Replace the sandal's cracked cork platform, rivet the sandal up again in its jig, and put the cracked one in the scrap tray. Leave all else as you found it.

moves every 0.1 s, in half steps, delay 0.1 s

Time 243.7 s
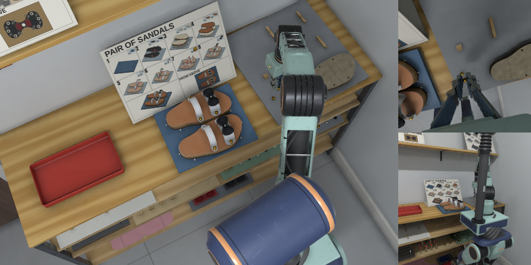C567 R552834435499600500591500542012e548716362

R446486473
R444486472
R445488470
R446486473
R446484473
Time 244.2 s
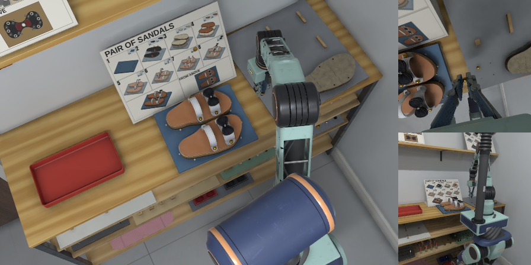C567 R537830428500600500591500542012e543712354

R446486476
R445490474
R445494474
R445496474499500502500
R443498473
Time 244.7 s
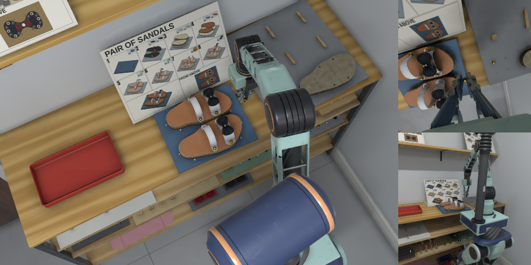C567 R522827421500600500591500542012e540710349

R441502469
R444510472
R448516477
R457526481
R468534483
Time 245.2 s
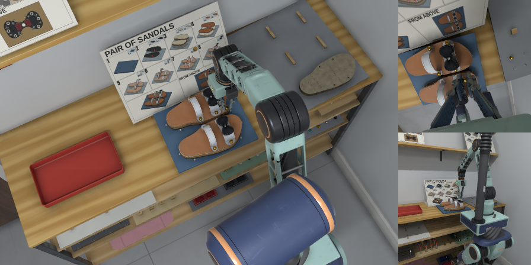C567 R507829413499600500591501542012e535710347

R483536489
R496532495
R500518500
hold
hold
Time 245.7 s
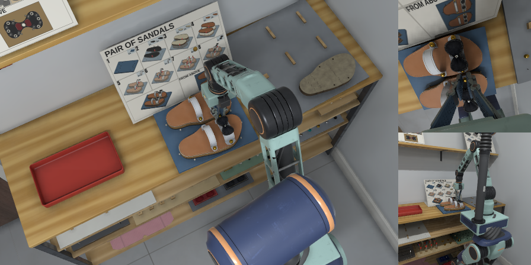C567 R503837411499600499591501542012e533711350

R501500498
hold
R499504497
R499506497
R498506496
R497504498
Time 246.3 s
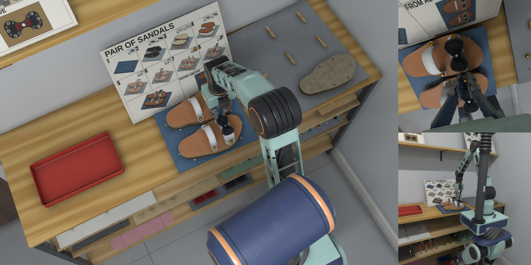C567 R503837410499600500591501542012e533712350

R498504499
hold
R501502498
hold
hold
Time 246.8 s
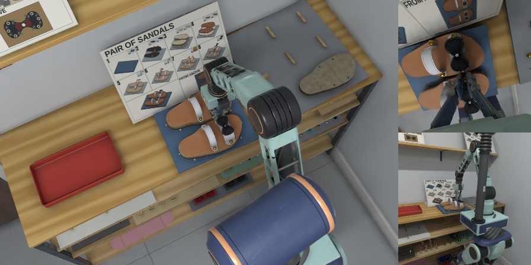C567 R502838410499600499591501542012e532712350

hold
R498500499
hold
R498502499
hold
R498502499
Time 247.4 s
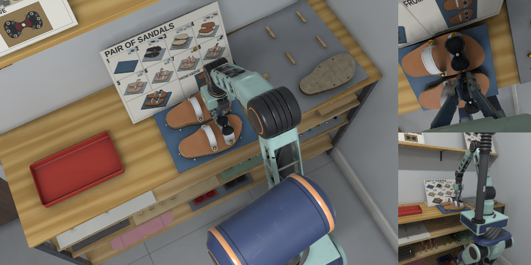C567 R502839410499600500591501542012e532712350

R500502500
hold
R500502500
R500502500
R500504500
hold
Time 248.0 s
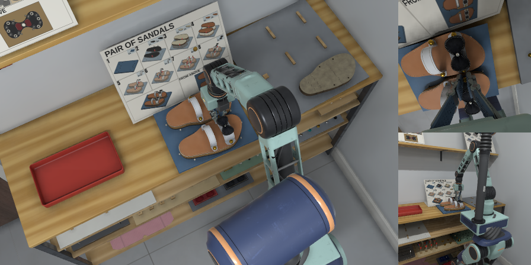C567 R502839410499600500591501542012e532712350

R498504499
hold
R500500500
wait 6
R498504499
R498510499
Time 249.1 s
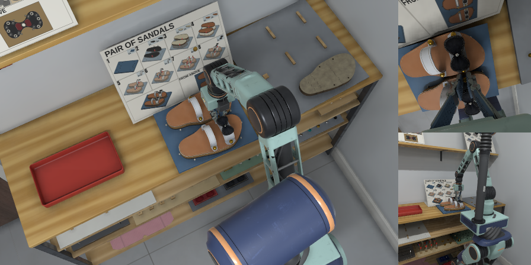C567 R502840410499600500591501542012e532712351

R498514499
R498514499
R498514499
R498516499
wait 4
R498514499
hold
hold
